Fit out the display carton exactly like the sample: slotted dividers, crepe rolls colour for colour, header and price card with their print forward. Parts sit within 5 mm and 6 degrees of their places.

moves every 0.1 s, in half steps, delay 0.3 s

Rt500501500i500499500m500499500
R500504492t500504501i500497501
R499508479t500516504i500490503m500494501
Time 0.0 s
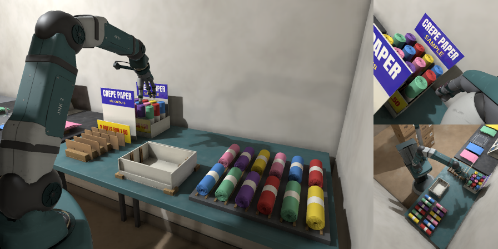C518 R457552506499600500526500597096t515488623i521606624m504606625e431491392

R497514460500502500500t500508501i500492501m500489500
R496518445t500506500i500494500m500488500
R496522436500502500500t500506499i500494499m500489500
R496522434t500507499m500488500
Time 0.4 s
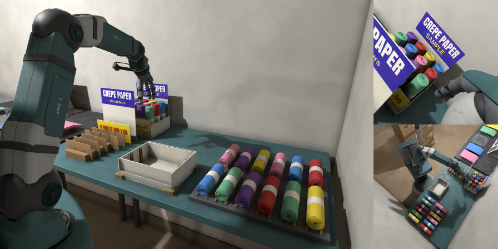C518 R457554503500600500526500597090t515496625i521600626m504603626e431490390

R496524434499502499500t500510500i500493499m500488500
R496524434t500510500i500490500m500488500
R496524434499502501500t500510500i500490500m500488500
R497524435499504501500t500509500i500489500m500488500
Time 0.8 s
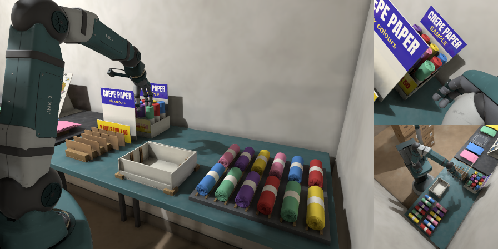C518 R456558490500600501528499596070t515505625i521592626m504587626e429486380

R497520443t500509500i500489500m500487500
R497514460t500509500i500488500m500494500
R499508479t500510500i500487500m500494500
Rt500510500i500493500
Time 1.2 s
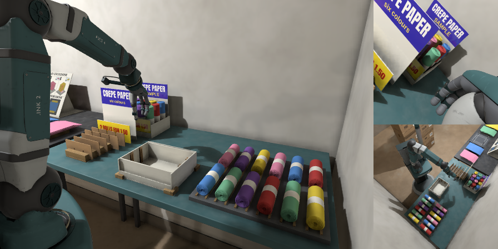C518 R455563477500600500530500596045t515516625i521579626m504573626e426483369

R501500496500500500500t500505500i500495500
R501500499t500503499i500496499m500498499
Rt500502499i500498499
R503500500i500499500 B500500501
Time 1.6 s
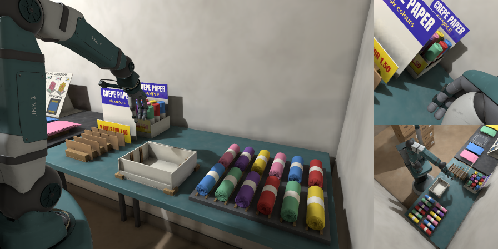C518 R454565473500600500530500595024t515527625i521566626m504565626e425483364

R504500499500502500500 B500500504
R508500497 B500500508
R510500496500502500500 B500500513
R513500496500504500500 B500500516
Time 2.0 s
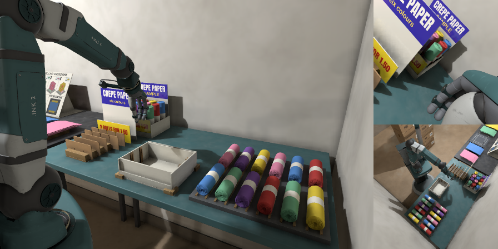C518 R455565472500600500530500595020t515529624i521564625m504564625e425483364

R519498493500504500500 B500500519
R524500491500506500500 B500500520
R529500490500506500500 B500500522
R533500489499506499500 B500500522
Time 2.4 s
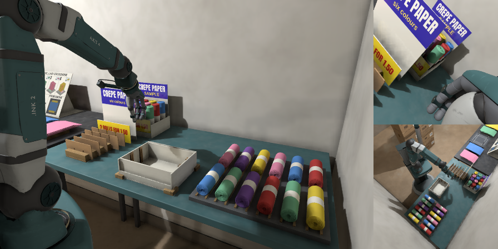C518 R452565473500600500529500596019t515530624i521564626m504564625e424483364

R535498489499508498500 B500500522
R537500488500508500500 B500500520
R538500487500508500500 B500500519
R537500489500508500500 B500500516
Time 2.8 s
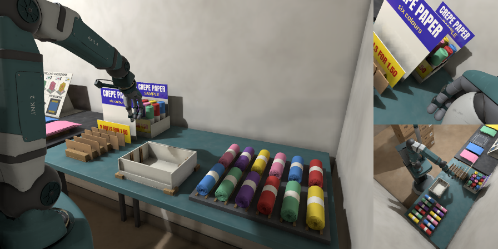C518 R450565474500600500527500596019t515530624i521564626m504564625e423483365

R533500490500508500500 B500500513
R528500491500506500500 B500500509
R526498491500504500500 B500500505
R521498492500504500500
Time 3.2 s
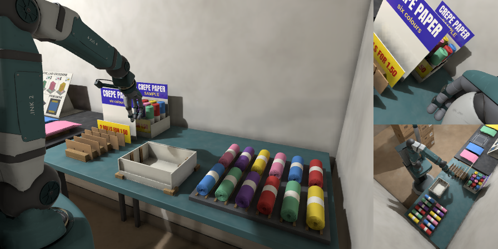C518 R450565474500600500528500596019t515530624i521564626m504564625e423483365

R515500494500504500500
R512500496
R509500499
hold
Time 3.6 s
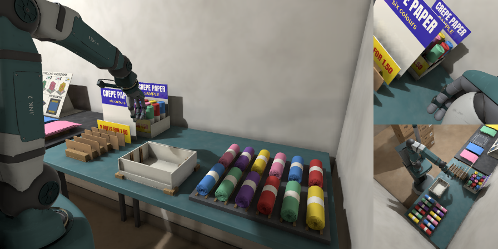C518 R453565473500600500530500595019t515530624i521564626m504564625e423482365

R502500499
hold
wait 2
R487500506495500503500
R473500514493500507500
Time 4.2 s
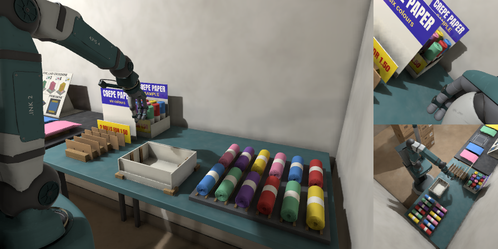C518 R454565472501600500531500595019t515530624i521564626m504564625e423482365

R459502522488502511500
R447502526483502514500
R440502530480502514500
R439502531480502514500
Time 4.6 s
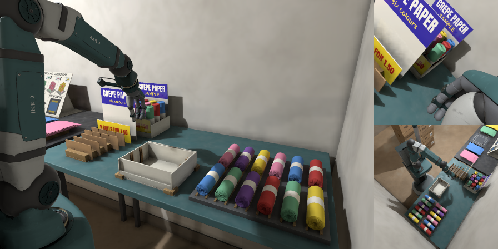C518 R451565474497600496531504595019t515530624i521564626m504564625e423483367

R438502530479504512500
R438502530479504512500
R438504530478504511500
R436504531480506510500
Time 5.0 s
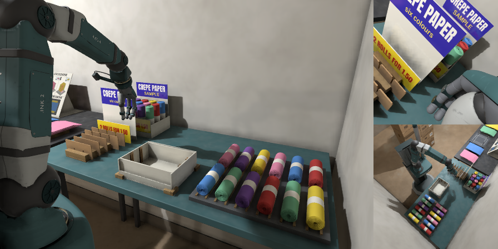C518 R439565480487598482531521593019t515530624i521564626m504564625e424484376

R436502531479506508500
R438502530477506506500
R439504529479506505500
R439504529478506503500
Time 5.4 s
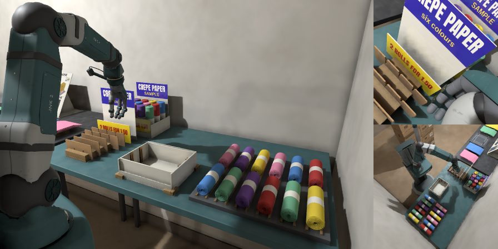C518 R426566485479592468532537587019t515530624i521564626m504564625e423488387

R439502529478506503500
R442504529478506501500
R453504521483506500500
R469502512490504500500
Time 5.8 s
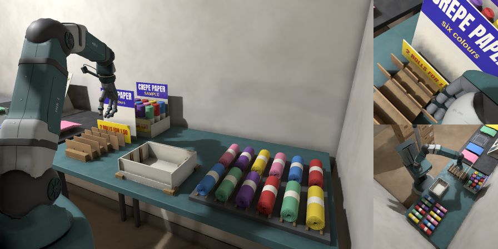C518 R413566491474585454534552578019t515530624i521564626m504564625e420494400

R486500505
R496500501
R500498500500500500500
R500498500
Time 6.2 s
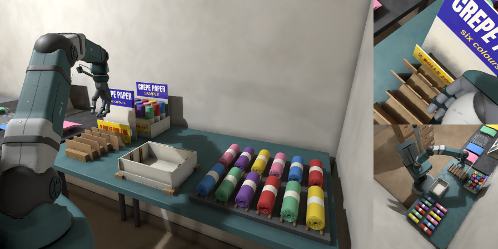C518 R404566494472580447537560571019t515530624i521564626m504564625e417502411

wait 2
R503500500
R504500499 B500500501
R503500500
B500500502
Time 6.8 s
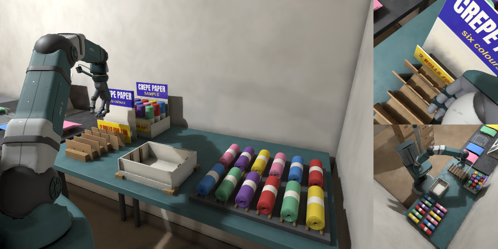C518 R404566495472580447537560571019t515530624i521564626m504564625e417502411

R500500500 B500500503
R504500499500502500500 B500500504
B500500504
R507500500 B500500504
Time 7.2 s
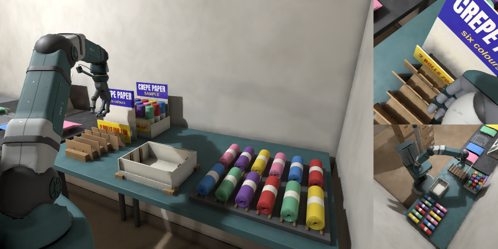C518 R404566495472580447537560571019t515530624i521564626m504564625e417502411

R507500500 B500500505
R510500500500502500500 B500500506
R510498500 B500500506
R512498499500502500500 B500500507
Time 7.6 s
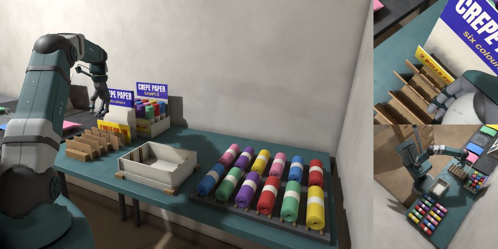C518 R403566495473580447536560571019t515530624i521564626m504564625e416502411

R513500501500502500500 B500500507
R513500501500504500500 B500500508
R516500502 B500500508
R516500499500502500500 B500500509
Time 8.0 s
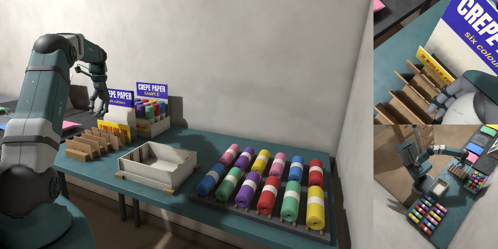C518 R403566495473580446536560571019t515530624i521564626m504564625e416502411

R518500498500502500500 B500500509
R519500500500504500500 B500500510
R520500502500504500500 B500500510
R520500502500504500500 B500500511
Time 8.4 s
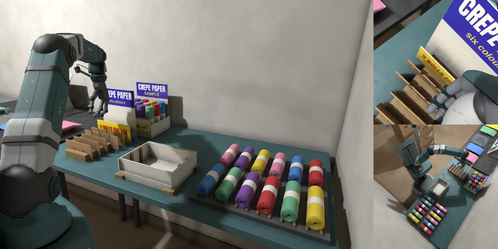C518 R402566495473580446536560571019t515530624i521564626m504564625e415502411

R522500501500504500500 B500500512
R523500500500504500500 B500500512
R523500500500504500500 B500500512
R525500500500506500500 B500500513
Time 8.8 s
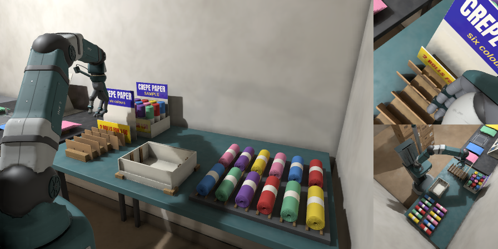C518 R402566495473580446536560572019t515530624i521564626m504564625e415502412

R526500502 B500500514
R528500501500504500500 B500500514
R528500501500506500500 B500500514
R530500500500506500500 B500500515
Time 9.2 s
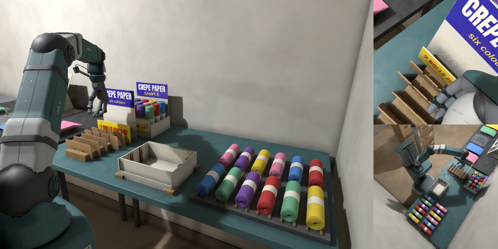C518 R401566494473580446536560572019t515530624i521564626m504564625e415501411

R530500501500506500500 B500500516
R532500502500506500500 B500500516
R532498502500506500500 B500500516
R533498500500506500500 B500500517
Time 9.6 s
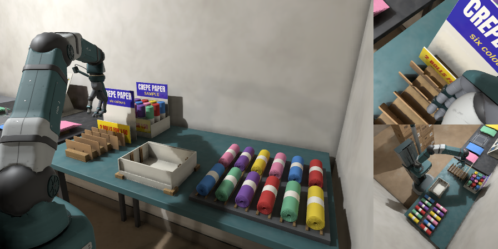C518 R400566494474580446535560572019t515530624i521564626m504564625e414501411

R533500501500506500500 B500500517
R535500500500506500500 B500500518
R538500502500506500500 B500500518
R538500502500508500500 B500500519
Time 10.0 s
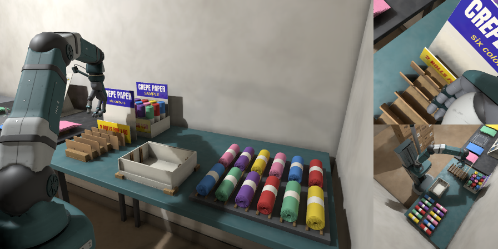C518 R400566494474580446535560572019t515530624i521564626m504564625e413501412

R537500503500508500500 B500500519
R537500501500506500500 B500500519
R539498501500506500500 B500500519
R542498500500508500500 B500500520
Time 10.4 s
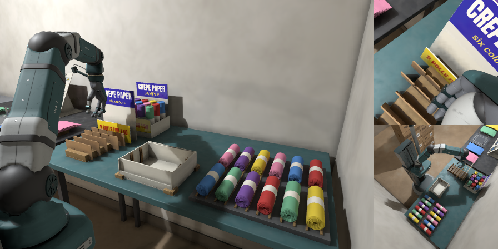C518 R400566494474580446535560572019t515530624i521564626m504564625e413501412

R542500501500508500500 B500500521
R540500502500508500500 B500500521
R540500503500508500500 B500500521
R544500502500508500500 B500500522
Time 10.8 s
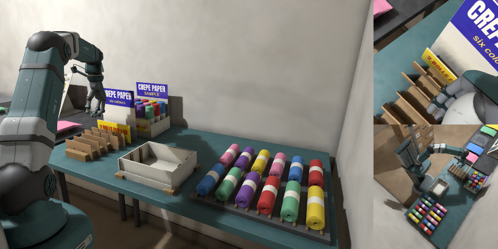C518 R399566494474580446534560572019t515530624i521564626m504564625e412500411

R546500503500508500500 B500500522
R546500501500508500500 B500500522
R546500502500508500500 B500500522
R547500502500508500500 B500500523
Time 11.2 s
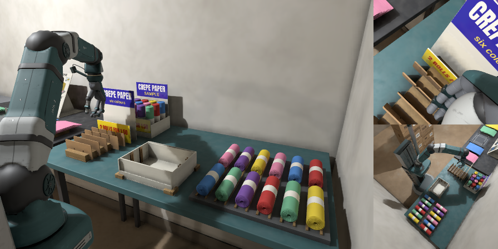C518 R398566494474580446534560572019t515530624i521564626m504564625e411500412

R547500503500508500500 B500500523
R547500502500510500500 B500500524
R547500501500510500500 B500500524
R549500501500508500500 B500500524
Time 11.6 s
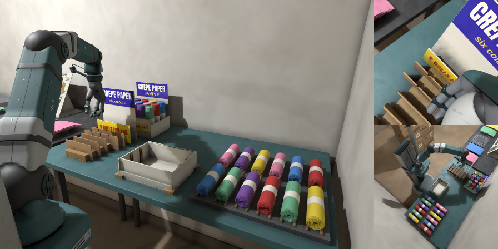C518 R398566494475580446534560572019t515530624i521564626m504564625e411500412

R551500502500508500500 B500500524
R551500503500510500500 B500500525
R550500504500510500500 B500500525
R552500503500510500500 B500500525
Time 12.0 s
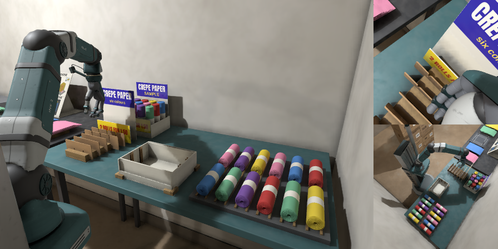C518 R398566494475580446534560572019t515530624i521564626m504564625e410500411

R552500502500510500500 B500500525
R552500503500510500500 B500500525
R552500504500510500500 B500500525
R554500503500510500500 B500500526
